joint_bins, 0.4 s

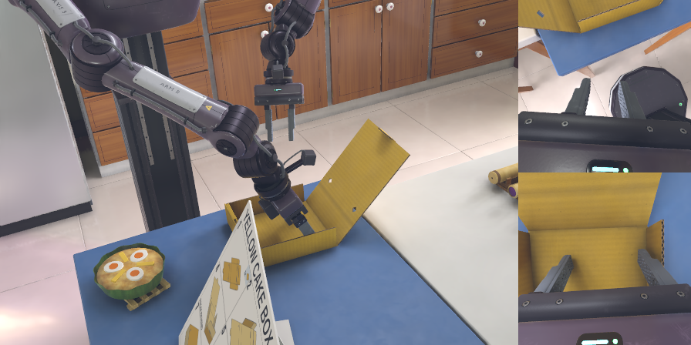R joints 59 -14 -95 32 -48 0 42, 497 176 782, 1 42 -91, 100 -2 0, 89. L joints 5 91 -72 138 2 -35 62, 263 236 869, 39 -21 -89, -48 -88 -1, 38. Torso joints 811. Base. Camera 1404 -218 1534, -81 28 -53, 38 92 -9

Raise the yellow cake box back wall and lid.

129 123 127 118 127 133 125 207 133 129 134 131 108 128 136 88 128 128 128 128
